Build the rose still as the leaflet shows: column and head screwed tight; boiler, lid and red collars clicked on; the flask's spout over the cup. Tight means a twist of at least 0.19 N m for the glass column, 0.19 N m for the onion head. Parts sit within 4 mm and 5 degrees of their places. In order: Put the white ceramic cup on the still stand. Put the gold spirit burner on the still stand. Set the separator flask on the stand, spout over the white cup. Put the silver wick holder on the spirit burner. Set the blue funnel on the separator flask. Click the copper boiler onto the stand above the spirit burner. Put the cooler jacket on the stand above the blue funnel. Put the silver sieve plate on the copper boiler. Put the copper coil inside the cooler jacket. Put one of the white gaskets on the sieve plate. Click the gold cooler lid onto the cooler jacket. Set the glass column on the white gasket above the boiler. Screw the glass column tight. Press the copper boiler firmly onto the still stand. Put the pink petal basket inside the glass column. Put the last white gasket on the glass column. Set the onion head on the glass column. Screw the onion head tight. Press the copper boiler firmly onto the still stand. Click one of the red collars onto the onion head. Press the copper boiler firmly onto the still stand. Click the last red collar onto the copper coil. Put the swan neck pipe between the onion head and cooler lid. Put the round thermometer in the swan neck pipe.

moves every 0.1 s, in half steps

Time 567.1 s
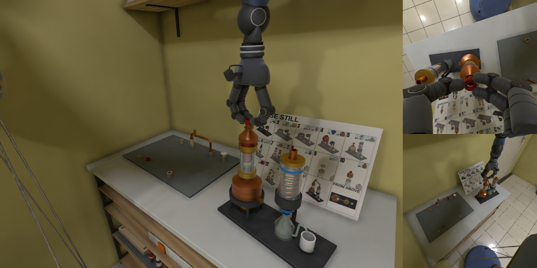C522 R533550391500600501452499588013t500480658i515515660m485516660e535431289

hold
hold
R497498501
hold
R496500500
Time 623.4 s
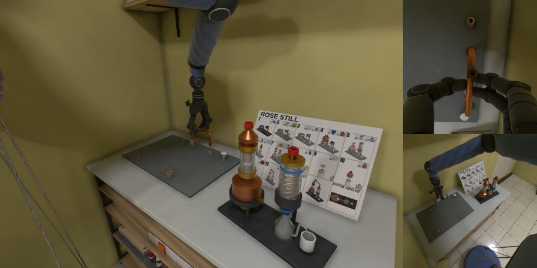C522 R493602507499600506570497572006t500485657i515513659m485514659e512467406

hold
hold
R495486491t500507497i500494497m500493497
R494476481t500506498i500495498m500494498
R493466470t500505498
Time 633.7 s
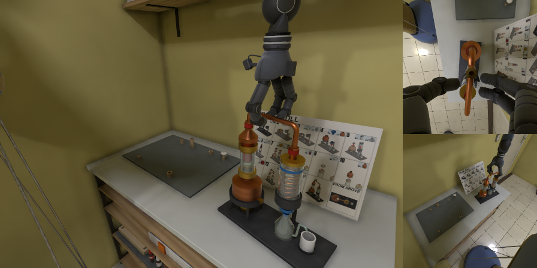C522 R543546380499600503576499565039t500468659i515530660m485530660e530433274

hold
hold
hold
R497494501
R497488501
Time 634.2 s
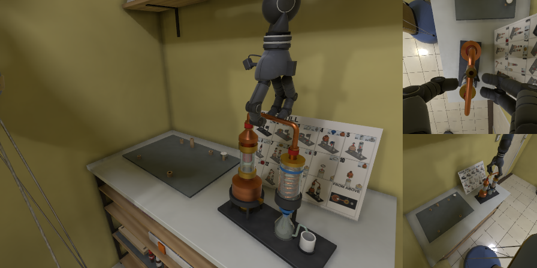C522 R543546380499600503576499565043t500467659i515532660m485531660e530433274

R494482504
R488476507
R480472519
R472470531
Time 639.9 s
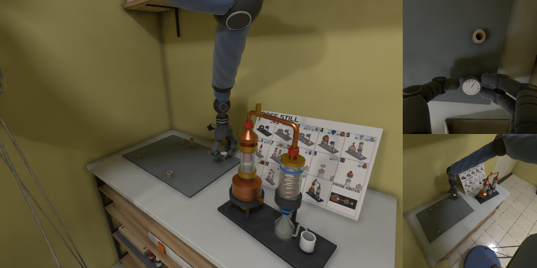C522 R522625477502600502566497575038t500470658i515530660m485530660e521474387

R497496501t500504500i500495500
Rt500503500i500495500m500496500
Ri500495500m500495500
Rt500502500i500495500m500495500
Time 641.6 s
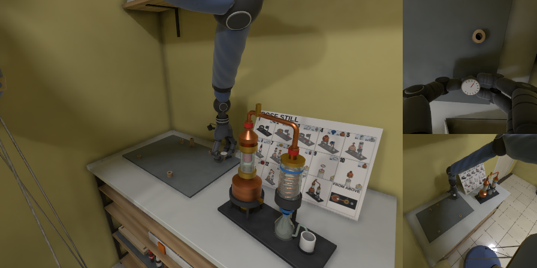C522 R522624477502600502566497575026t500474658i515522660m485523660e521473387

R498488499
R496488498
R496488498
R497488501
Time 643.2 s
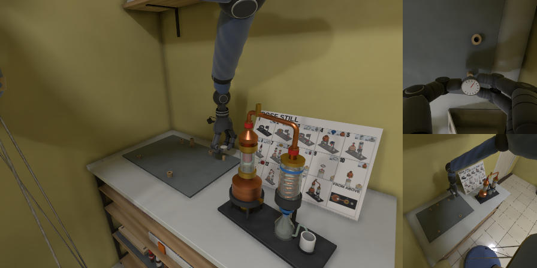C522 R522615477502600502566497575025t500475658i515522660m485523660e523468385

hold
hold
hold
R494488495
R490476488
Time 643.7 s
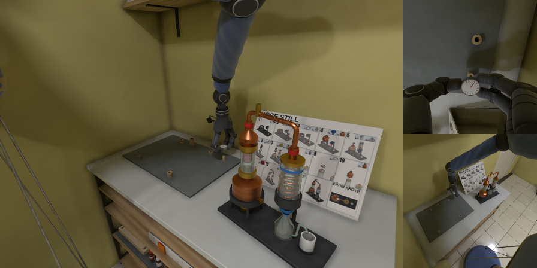C522 R521614476502600502566497575025t500475658i515522660m485523660e524467384

R488460479
R485452468
R480442459e523464462
R477434451e525458459
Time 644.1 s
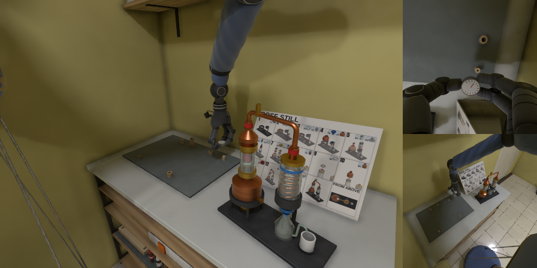C522 R519605470503600502566496575025t500475658i515522660m485523660e529461377

R477432446
R479434443
R480436441
R482434442e519462449
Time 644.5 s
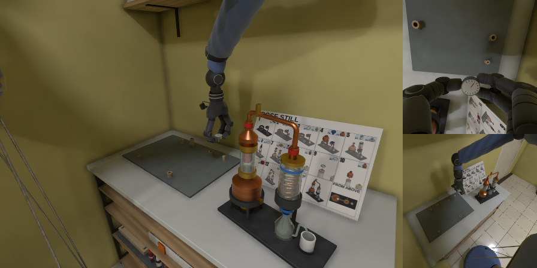C522 R514591458503600503566496575025t500475658i515522660m485523660e534452364

R482434442
R484432443497502501500
R486436442
R490434444497504501500
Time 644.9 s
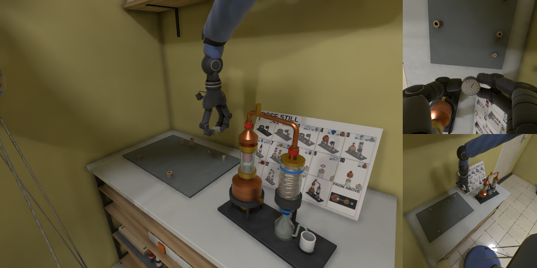C522 R512578446503600502567496574025t500475658i515522660m485523660e538444351

R493434441497506501500e510464443
R495432442497506501500e508460439
R498432441496506503500e508464439
R502430443497508501500
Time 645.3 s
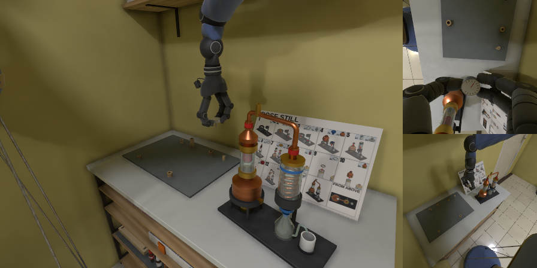C522 R511563434503600502570497571025t500475658i515522660m485523660e540435338

R501434440497508501500
R502426441497508501500
R501432440497510501500e498468437
R503432444497508501500e496452440
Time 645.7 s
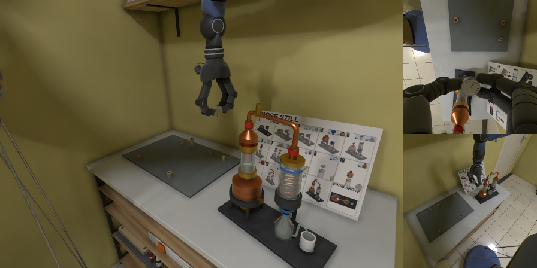C522 R512549420503600501574497567025t500475658i515522660m485523660e540429322

R510436445497506501500e493446443
R517440444497506501500e491458437
R526444444i500496499e489468432
R536444446497502501500e486460433
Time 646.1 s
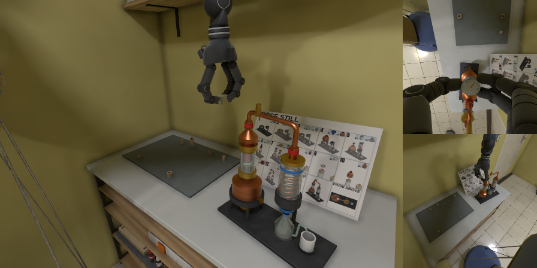C522 R516537408503600501577498564025t500475658i515522660m485523660e538419308

R542452447e485470435
R545458451e486488437
R545466453e487500440
R543476454e487506445
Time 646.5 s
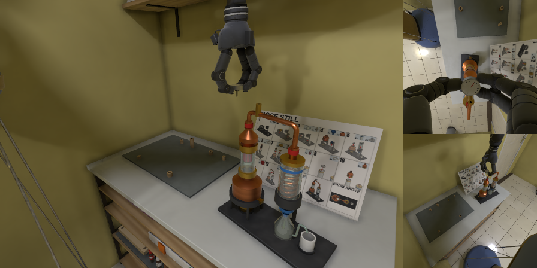C522 R526528397502600500577499564025t500475658i515522660m485523660e535415294

R540486455e488510447
R536492458
R528496465
R520498474
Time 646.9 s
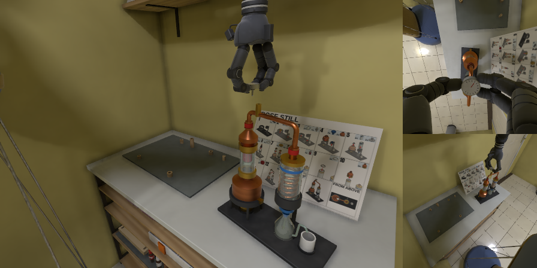C522 R534527389502600500577499564025t500475658i515522660m485523660e532417285

R514498480
R508498488
R503498495
hold
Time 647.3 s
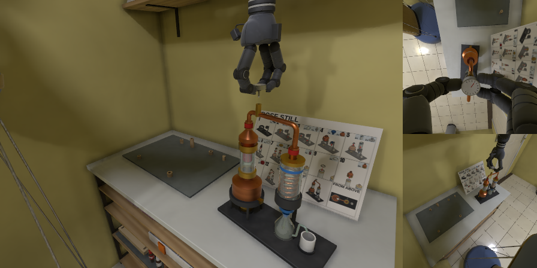C522 R537527386502600500577499564025t500475658i515522660m485523660e532418282

hold
hold
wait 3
R497502501
R499508502
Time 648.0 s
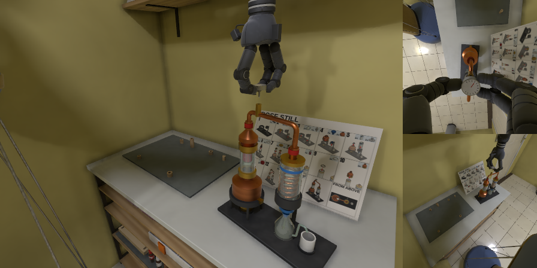C522 R537528386502600499577499564025t500475658i515522660m485523660e532418282

R499512502
R497512501
R495508502
R495504502
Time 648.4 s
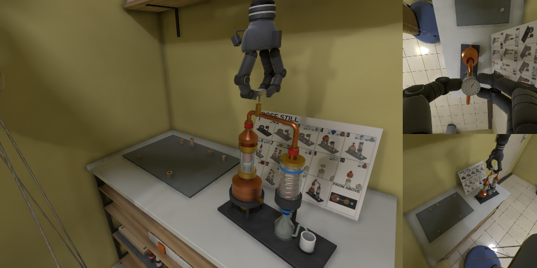C522 R537531386502600499577499564025t500475658i515522660m485523660e532419283

R496500500
hold
hold
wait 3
R496498498
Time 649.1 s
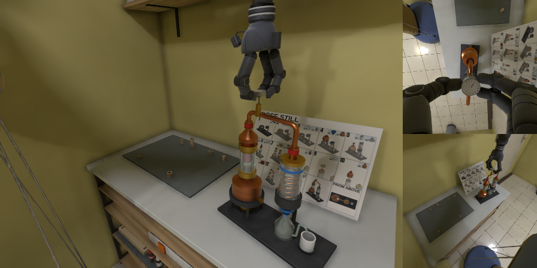C522 R537531386502600499577499564025t500475658i515522660m485523660e532419283

R495498497
R495498497
R496500500
R497500501
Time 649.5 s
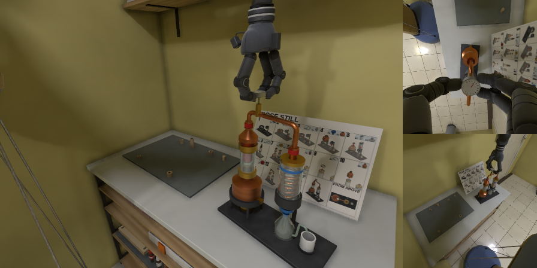C522 R537532386502600499577499564025t500475658i515522660m485523660e532420282

R497500501
hold
R496500498
R496502498
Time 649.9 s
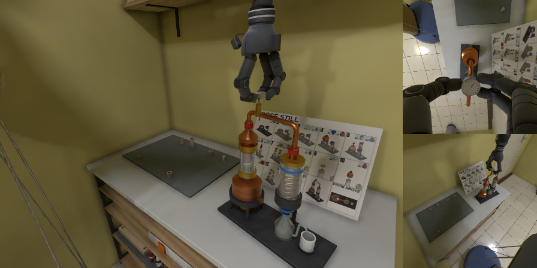C522 R537533386502600499577499564025t500475658i515522660m485523660e532420282

R496502498
R497502501
R496502500
R496502500
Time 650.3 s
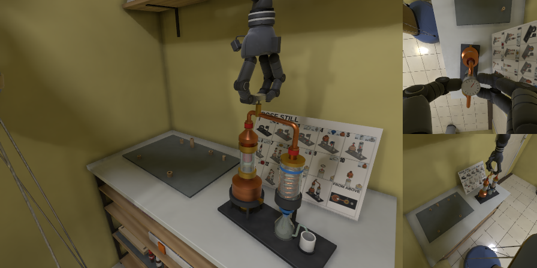C522 R537534386502600499577499564025t500475658i515522660m485523660e532420283

R496502498
R496504498
R496504500
R496504500
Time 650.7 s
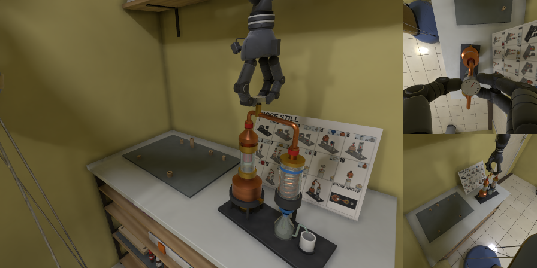C522 R537535386502600499577499564025t500475658i515522660m485523660e532421283

R496504500
R496502500e499498497
R497500501
R497500501
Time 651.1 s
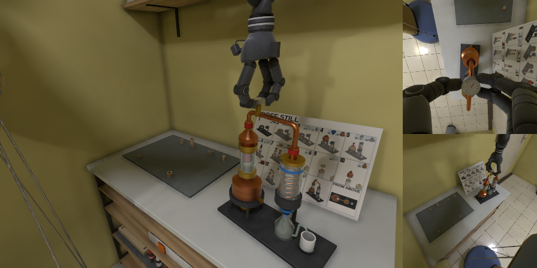C522 R537536386502600499577499564025t500475658i515522660m485523660e532420283

hold
R498496499
hold
hold
hold
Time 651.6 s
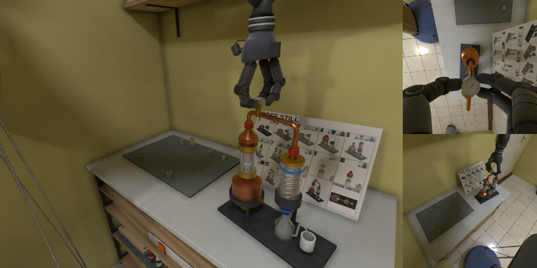C522 R537536386502600499577499564025t500475658i515522660m485523660e532420283

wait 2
R496498500t500504498m500497499
Rt500502499i500498499m500499499
Rt500499500i500501500m500501500
Rt500498500i500502500m500502500
Rt500498500i500502500m500502500
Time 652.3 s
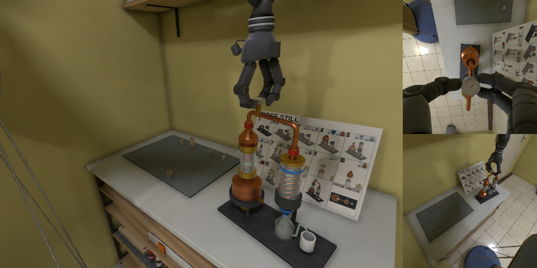C522 R537536386502600499577499564029t500473658i515524660m485524660e532420283

Ri500502500
Rt500498500i500502500m500502500
Rt500494500i500507500m500506500
Rt500495500m500506500
hold
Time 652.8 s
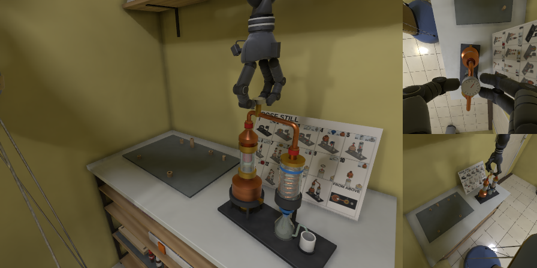C522 R537536386502600499577499564039t500468658i515529660m485529660e532420283

hold
hold
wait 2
R496494500
R496490500
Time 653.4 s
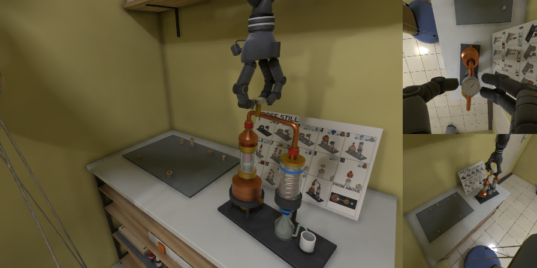C522 R537536386502600499577499564042t500467658i515531660m485531660e532420283

R496486500
R496482500
R496476500
R493470501
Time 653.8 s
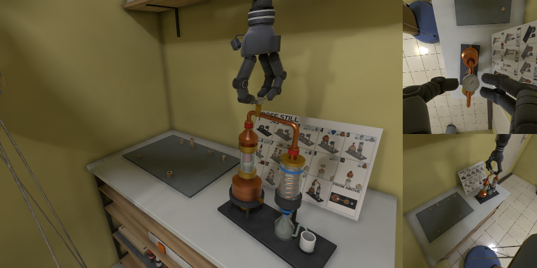C522 R537532386502600500577499564042t500467658i515531660m485531660e532420282

R482470505
R469472509
R454476513
R440482517500498500500
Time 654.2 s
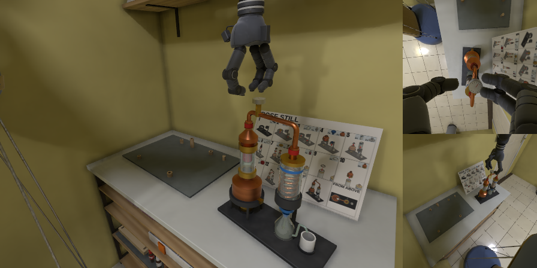C522 R530527388502600500577498564042t500467658i515531660m485531660e532418283

R427490522500494500500e505488525
R418496526500490500500t500499500m500501500e509486536
R413502531499484502500e512492539
R413508531501482503500t500497500i500503499m500503500e511496546
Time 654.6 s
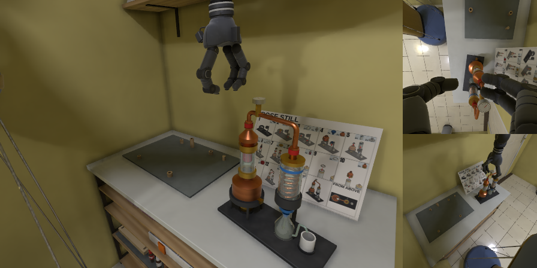C522 R513528394503600500571498570043t500466658i515532660m485532660e534415292

R415514532501478503500i500503500e511500550
R417514533501476503500t500498501i500504501m500503501e511498555
R418520531501476503500t500495507i500506507m500506507e509504558
R421518533501474503500t500496506i500504506m500505506e509504563
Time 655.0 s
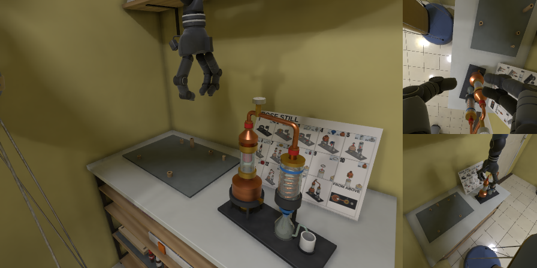C522 R496532400502600500558499582053t500462662i515538664m485537664e537414306

R421518534501474503500t500492513i500506514m500507514e507504571
R420520536499476502500t500495508i500502504m500502504
R429520532500478500500t500493510i500504508m500504508
R442516527502480501500t500498501i500502501m500501501
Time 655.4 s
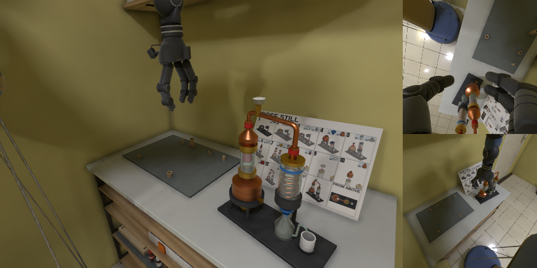C522 R481536408502600500543499590066t500454674i515543673m485543673e539414325

R454514517502486501500t500493504i500510506m500509506
R468510511502492501500t500490502i500512504m500512504
R482504505
R493498501499498502500
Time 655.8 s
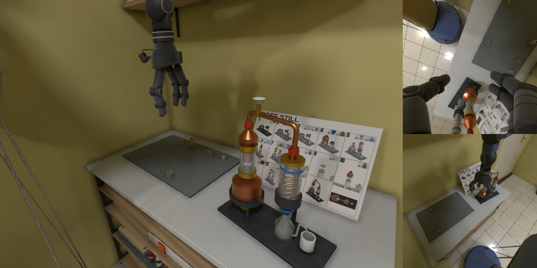C522 R476538410501600501538499593087t500445676i515554678m485554678e539416332

Rt500498500
hold
hold
hold
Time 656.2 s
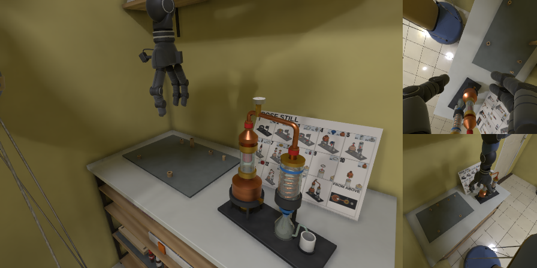C522 R476538410500600500537500593089t500444676i515555678m485555678e539416332

hold
hold
R496498500
hold
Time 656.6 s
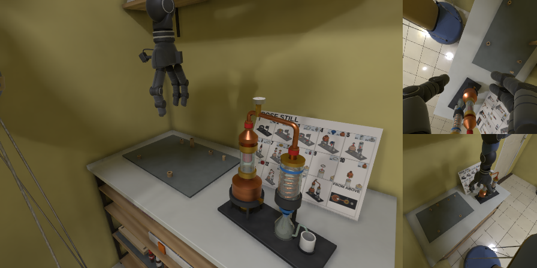C522 R476538410500600500537500593089t500444676i515555678m485555678e539416332

done
